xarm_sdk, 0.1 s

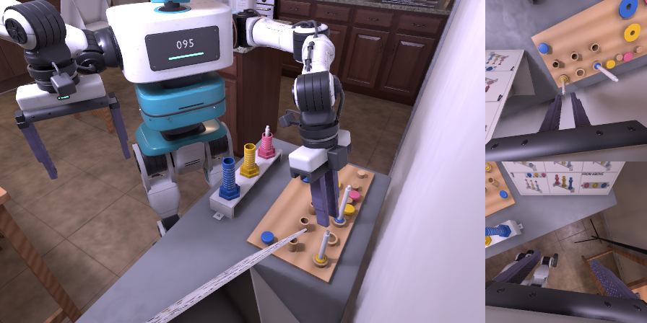R 393 -299 247, 0 0 -100, 0 -100 0, 128. L 673 99 157, 29 8 -95, -28 96 0, 24. Base. Camera 960 -245 626, -69 36 -62, 46 89 0
right.set_servo_cartesian([393.1, -299.0, 247.1, 179.9, 0.0, -0.1])
right.set_gripper_position(850)
left.set_servo_cartesian([673.5, 98.8, 156.8, 180.0, 17.4, -163.9])
left.set_gripper_position(157)
base.move(0.0, 0.0, 0.0)

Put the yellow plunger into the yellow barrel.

right.set_servo_cartesian([392.9, -299.0, 247.1, 180.0, 0.0, -0.1])
left.set_servo_cartesian([683.5, 95.9, 146.7, 180.4, 18.1, -165.0])
base.move(-0.1, 0.0, 0.0)
